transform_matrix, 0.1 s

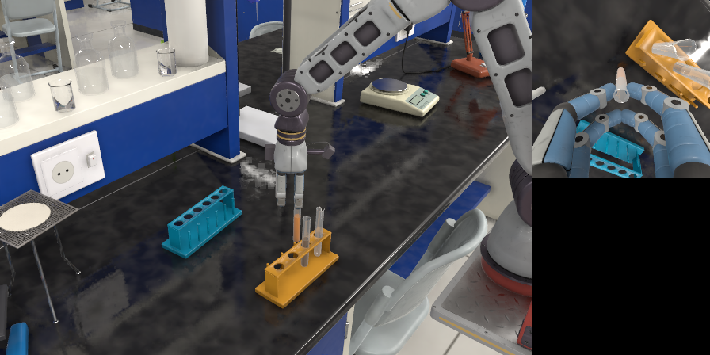R 711 208 1021, 0 -1 -100, -62 78 -1, 9, tips 18 -12 146, 18 13 146, -18 5 144, -18 -5 144. Base. Camera 140 970 1655, 55 -66 -52, -77 -64 0
matrix: -0.783 -0.622 -0.001 0.711 -0.622 0.783 -0.008 0.208 0.006 -0.005 -1.000 1.021; gripper: 0.009; thumb: 0.018 -0.012 0.146; index: 0.018 0.013 0.146; middle: -0.018 0.005 0.144; ring: -0.018 -0.005 0.144
base: 0.000 0.000 0.000

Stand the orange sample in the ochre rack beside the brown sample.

matrix: -0.783 -0.622 0.000 0.711 -0.622 0.783 -0.008 0.208 0.005 -0.006 -1.000 1.046; gripper: 0.000; thumb: 0.018 0.012 0.133; index: 0.018 -0.021 0.126; middle: -0.018 -0.021 0.127; ring: -0.018 0.021 0.127
